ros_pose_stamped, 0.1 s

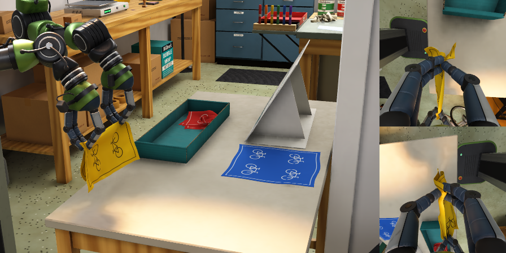R 362 -82 156, 0 0 -100, -100 0 0, 0, tips 0 -10 144, 12 4 145, -12 6 146. L 363 103 158, 0 0 -100, 100 0 0, 0, tips 0 5 146, 12 -6 147, -12 -7 147. Base. Camera 1006 -1127 621, -32 89 -34, 94 33 -1
right_pose: {position: {x: 0.3623, y: -0.0825, z: 0.1560}, orientation: {x: 0.708, y: -0.706, z: 0.000, w: 0.002}}
right_gripper: {position: 0.0000}
right_thumb: {thumb_x: 0.0000, thumb_y: -0.0101, thumb_z: 0.1440}
right_index: {index_x: 0.0115, index_y: 0.0042, index_z: 0.1455}
right_middle: {middle_x: -0.0115, middle_y: 0.0062, middle_z: 0.1463}
left_pose: {position: {x: 0.3626, y: 0.1032, z: 0.1582}, orientation: {x: -0.708, y: -0.706, z: 0.001, w: 0.002}}
left_gripper: {position: 0.0000}
left_thumb: {thumb_x: 0.0000, thumb_y: 0.0053, thumb_z: 0.1462}
left_index: {index_x: 0.0115, index_y: -0.0060, index_z: 0.1471}
left_middle: {middle_x: -0.0115, middle_y: -0.0068, middle_z: 0.1471}
base: {forward: 0.0000, left: 0.0000, turn_left: 0.000}

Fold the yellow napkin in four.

right_pose: {position: {x: 0.3775, y: -0.0829, z: 0.1298}, orientation: {x: 0.708, y: -0.706, z: -0.013, w: 0.014}}
right_thumb: {thumb_x: 0.0000, thumb_y: -0.0056, thumb_z: 0.1423}
right_index: {index_x: 0.0115, index_y: 0.0014, index_z: 0.1443}
right_middle: {middle_x: -0.0115, middle_y: 0.0005, middle_z: 0.1438}
left_pose: {position: {x: 0.3756, y: 0.1035, z: 0.1330}, orientation: {x: -0.708, y: -0.706, z: 0.013, w: 0.016}}
left_gripper: {position: 0.0001}
left_thumb: {thumb_x: 0.0000, thumb_y: -0.0048, thumb_z: 0.1416}
left_index: {index_x: 0.0115, index_y: 0.0024, index_z: 0.1435}
left_middle: {middle_x: -0.0115, middle_y: 0.0007, middle_z: 0.1438}
base: {forward: 0.0000, left: -0.0001, turn_left: 0.000}
